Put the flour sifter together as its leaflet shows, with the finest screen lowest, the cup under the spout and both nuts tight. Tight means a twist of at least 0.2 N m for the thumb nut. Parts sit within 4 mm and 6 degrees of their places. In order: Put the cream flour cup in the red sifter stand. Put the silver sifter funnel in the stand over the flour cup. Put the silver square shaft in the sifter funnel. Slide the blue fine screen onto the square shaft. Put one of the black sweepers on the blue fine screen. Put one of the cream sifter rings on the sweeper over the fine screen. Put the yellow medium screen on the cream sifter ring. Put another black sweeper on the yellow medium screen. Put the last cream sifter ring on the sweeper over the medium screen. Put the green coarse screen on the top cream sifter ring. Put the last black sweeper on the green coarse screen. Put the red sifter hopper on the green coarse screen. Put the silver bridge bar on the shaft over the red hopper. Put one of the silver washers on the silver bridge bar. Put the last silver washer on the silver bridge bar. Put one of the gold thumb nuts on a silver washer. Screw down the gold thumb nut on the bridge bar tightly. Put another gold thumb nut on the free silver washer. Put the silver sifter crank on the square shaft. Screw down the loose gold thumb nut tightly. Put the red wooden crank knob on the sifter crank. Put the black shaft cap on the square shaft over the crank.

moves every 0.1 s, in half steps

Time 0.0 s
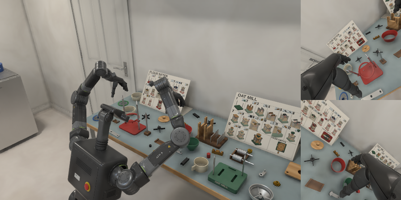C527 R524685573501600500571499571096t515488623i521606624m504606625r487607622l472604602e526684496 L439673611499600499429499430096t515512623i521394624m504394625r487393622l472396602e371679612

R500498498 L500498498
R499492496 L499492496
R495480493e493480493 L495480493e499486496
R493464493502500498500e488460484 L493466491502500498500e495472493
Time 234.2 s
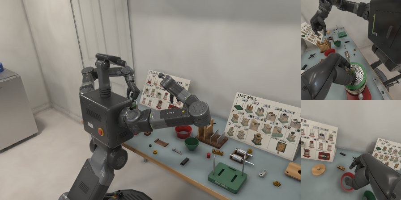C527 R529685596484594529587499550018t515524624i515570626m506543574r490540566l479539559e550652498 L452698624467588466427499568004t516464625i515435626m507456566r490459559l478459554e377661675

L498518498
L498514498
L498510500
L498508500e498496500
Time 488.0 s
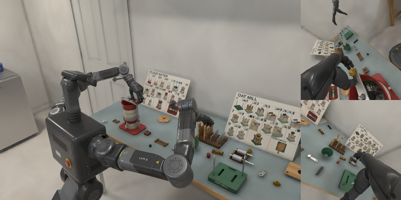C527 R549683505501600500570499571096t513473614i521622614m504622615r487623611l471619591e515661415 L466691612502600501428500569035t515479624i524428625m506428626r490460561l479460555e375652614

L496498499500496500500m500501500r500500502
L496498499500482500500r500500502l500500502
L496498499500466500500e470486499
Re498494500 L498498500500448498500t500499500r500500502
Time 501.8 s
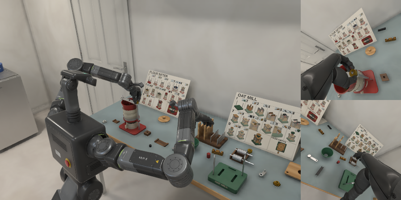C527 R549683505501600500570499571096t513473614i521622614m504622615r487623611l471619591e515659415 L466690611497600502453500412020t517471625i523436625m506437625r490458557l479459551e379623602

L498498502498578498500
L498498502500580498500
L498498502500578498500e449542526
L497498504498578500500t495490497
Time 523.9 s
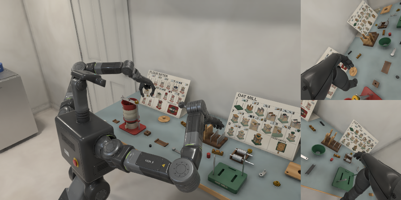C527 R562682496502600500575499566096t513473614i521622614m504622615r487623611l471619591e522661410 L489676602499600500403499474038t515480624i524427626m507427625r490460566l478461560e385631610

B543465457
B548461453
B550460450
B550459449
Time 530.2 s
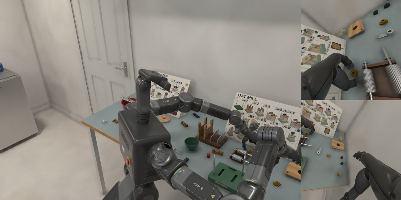C527 R620683436501600500594499535096t513473614i521622614m504622615r487623611l471619591e552661369 L635746543499600501407499535038t515480624i524427626m507427625r490460566l478461560e541677575

L500506502
L498504502e503498492
hold
L498498502
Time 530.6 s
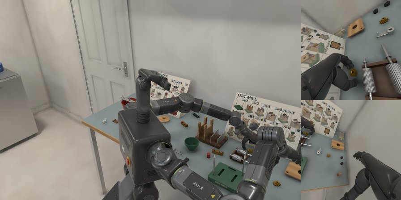C527 R620683436501600500594499535096t513473614i521622614m504622615r487623611l471619591e552661369 L635747543499600501406499535038t515480624i524427626m507427625r490460566l478461560e541676574

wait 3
L498498500
hold
hold
L496498499
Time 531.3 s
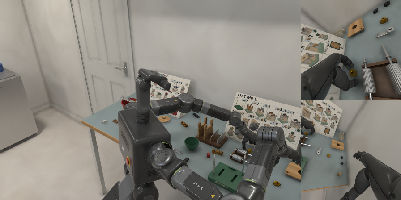C527 R620683436501600500594499535096t513473614i521622614m504622615r487623611l471619591e552661369 L635747543499600501407499535038t515480624i524427626m507427625r490460566l478461560e541677574

hold
hold
hold
Lt500496501i500506500m500504501
hold
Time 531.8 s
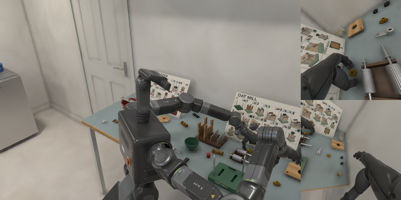C527 R620683436501600500594499535096t513473614i521622614m504622615r487623611l471619591e552661369 L635747542499600501406499535035t515479624i524430626m507428625r490460566l478461560e541677574

Lt500496500i500506500m500505500
L498498502t500495500i500506500m500506500
Lt500494500i500506500m500506500
Li500506500m500505500
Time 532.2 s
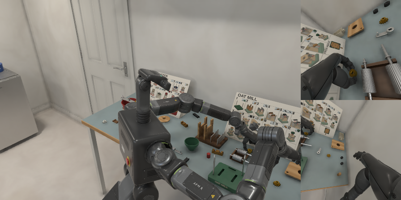C527 R620683436501600500594499535096t513473614i521622614m504622615r487623611l471619591e552661369 L635747543499600501406499535023t515474625i524436626m507435626r490460566l478461560e541677574

Lt500499500i500502500m500506500
Lt500500499i500501499m500506499
Lt501494499i499504499m499502499
Lt501488497i499506498m499502498r500500498l501499498
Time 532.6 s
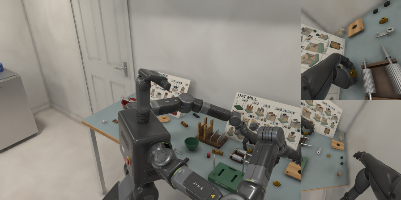C527 R620683436501600500594499535096t513473614i521622614m504622615r487623611l471619591e552661369 L635747543499600501406499535022t515475625i524438626m506438626r490460566l478461560e541677574

Lr500500497
L498496502t501488497l501499497
L498492502m500504499r500500497
L498486502i499506499r500500497l500500498
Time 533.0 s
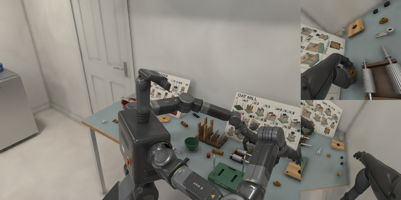C527 R620683436501600500594499535096t513473614i521622614m504622615r487623611l471619591e552661369 L635747543499600501406499535020t515472624i524437626m506437625r490460562l479460556e541677574

L498480500i499507498l500500498
L498478500m500504498r500500497l500500498
L498474502
L498476502r500499497l500499498
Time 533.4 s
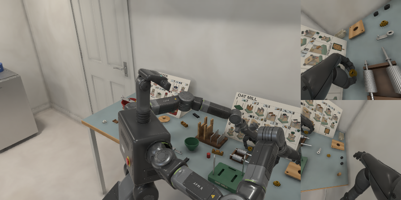C527 R620683436501600500594499535096t513473614i521622614m504622615r487623611l471619591e552661369 L635743543499600501407499535020t515472624i524437626m506437625r490460559l479460554e541674575

hold
hold
Lr500499498l500499498
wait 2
Rt502500501i500498502m500499501r500498501
Rt502505504i501493506m501496504r499481504l500492507 Lr500498499
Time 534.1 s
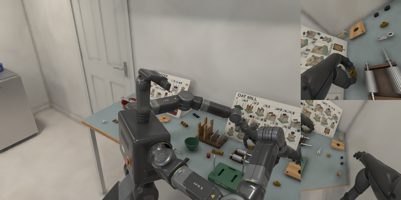C527 R620683436501600500594499535096t514472614i521621614m504622615r487622612l471619591e552661369 L635742543499600501406499535020t515472624i524437626m506437625r490458556l478458551e541674575

Rt501510507i502488508m501490507r500437495l503461516
Rt498514508i502485509m502486509r502424469l506429499
Rt501511506i501490505m501488507r503442453l507430467
Rm501493504r502476463l506459457
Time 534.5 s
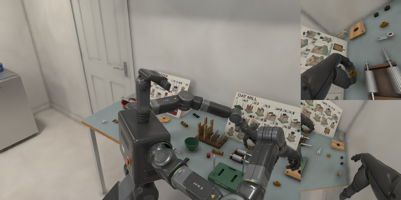C527 R620683436501600500594499535096t514485622i523607624m506609624r489545587l477549593e552661369 L635742543499600501406499535020t515472624i524437626m506437625r490457556l478458551e541674575

Rt501503501r501495484l502489471
Rl500500490
R498498502t500503501i500494501m500497500r501500495l500501494 L498496502
R501498508500504500500t500508501i500489501m500492500 L496486501
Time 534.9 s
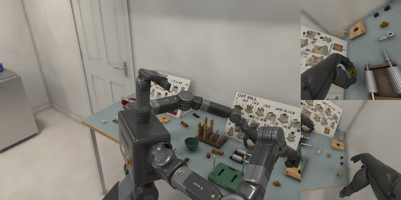C527 R620683436501600500594499535096t515488623i523605625m506606625r490540570l478539562e552661369 L635742543499600501407499535020t515472624i524437626m506437625r490457556l478458551e541674575

R503498517500510500500t500513501i500486501m500488500 L495472503
R510500528500518500500t500514501i501488500m500488500r500500499 L493454505
R514502537500526500500t500512500i501488500m500488500 L491440505
R517502545498532500500t500512500i500489500m500488500 L489424502e494454513
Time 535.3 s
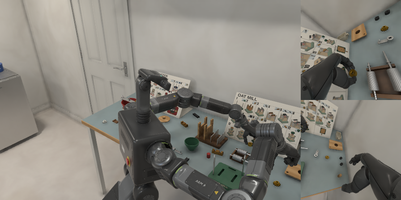C527 R622683441501600500597499523071t515504625i524588625m506592625r490540566l479539559e557659372 L634734543500600501406499535020t515472624i524437626m506437625r490457556l478458551e540669577

R520502552498536500500t500513500i500488500m500488500 L487416504
R522500554500536498500t500512500i500488500m500488500 L483414507500498500500
R522500554500536498500t500510500i500495500m500488500 L474418510
R522502554500536500500t500502500i500495500m500495500 L461426514500496502500i499507498e473446530
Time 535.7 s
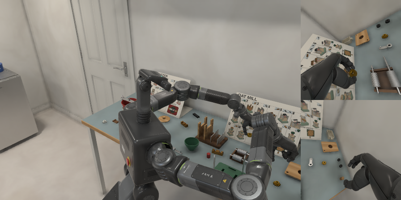C527 R627684452501600499600499497043t515518625i524574626m506577625r490540566l479539559e567655383 L631717544500600501406499534020t515472624i524437626m506437625r490457556l478458551e536659582

R522504554498538500500t500502500m500495500e548474568 L449432518500494502500
R518508553498536500500t500499500i500499500m500499500 L442438521500492502500t502488498i498508498e457448542
R516510555500536498500t500506499i500497499m500496499r500500499 L442430519498492498500t502487497m500505498
R509532556500538500500t500502500i500499500m500499500r499500500 L440444521500492500500
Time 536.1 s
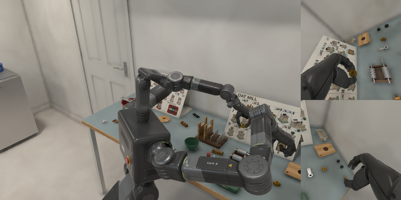C527 R631686463501600499596499471038t515519624i524572625m506572625r490540566l479539559e576650398 L620704548500600501404499530020t515472625i524437626m506437625r490457556l478458551e527647590

R509536558500536500500t500504499i500497499m500498499 L444438523500492502500
R507536560500536500500t499500500i500501500m500501500 L442436523500492502500e451458531
R507536558500536500500 L437442525500492502500
R505534559500538498500t500499501r501500500e523496587 L431452528500494500500
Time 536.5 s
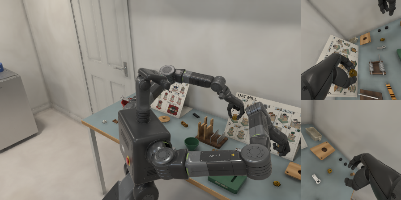C527 R633694475500600499585500447034t515522624i524571625m506572625r490540566l478539559e583651415 L608692552499600501403499524020t515472625i523437626m506437625r490457556l478458551e517639597

R505536559500536498500e516484590 L428462533500494500500
R503538555498534500500e511486587 L425468537500494500500e433488538
R503548547500530500500 L427474539500494502500
R501558535500524500500 L427478539500492502500
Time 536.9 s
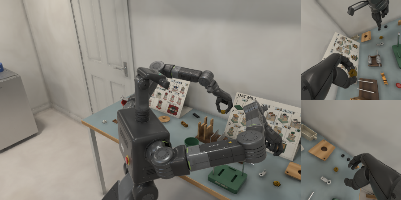C527 R634704486499600498569499428035t515521625i524572625m506572625r491540566l478539559e585651432 L593686559499600501402499519020t515472625i523437626m506437625r490457556l478458551e503636605

R497560522500516498500 L429466537500494500500
R490572511500512500500 L426472535500494502500
R489574508500510500500 L428472535500494502500e429504523
R491574509500510500500e507538521 L430472535500494500500
